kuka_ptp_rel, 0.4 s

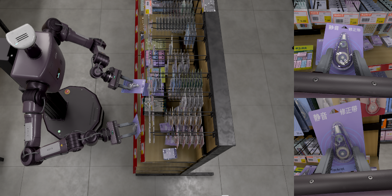R joints 19 78 8 109 -40 -1 94, 613 -358 1216, 92 35 -18, 33 -94 -11, 40. L joints 51 4 -45 108 -64 -93 106, 563 -62 1085, 90 -10 -42, -11 -99 1, 40. Torso joints 679. Base. Camera 689 -689 2490, -1 37 -93, 100 8 2

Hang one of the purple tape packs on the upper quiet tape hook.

R: PTP_REL {A1 -0.37, A2 -0.07, A3 0.51, A4 0.03, A5 -0.12, A6 0.04, A7 -0.03}
R: GRIP(33.3)
L: PTP_REL {A1 26.00, A2 7.55, A3 -24.77, A4 -1.06, A5 10.38, A6 4.14, A7 16.69}
L: GRIP(34.1)
